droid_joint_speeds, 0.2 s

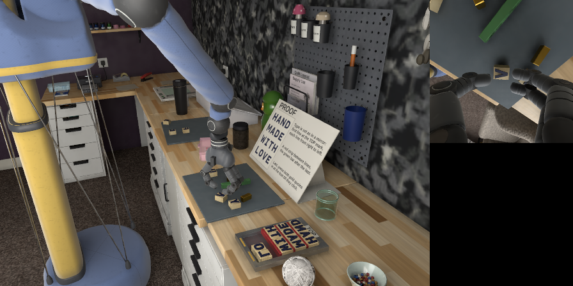R joints 60 79 -107 102 -44 -15 169, 450 -634 793, 0 0 -100, 48 -88 0, 36, tips 0 -30 159, 15 29 160, -15 29 160. Torso joints 933. Base. Camera -36 -1573 1460, 41 82 -41, 89 -46 -4

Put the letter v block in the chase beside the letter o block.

[-0.10, -0.07, -0.01, -0.11, 0.12, 0.01, -0.04, 0.76, 0.000, 0.000, 0.000, 0.000, 0.000, 0.000, 0.000, 0.000, 0.000, 0.000, 0.000, 0.000, 0.00]
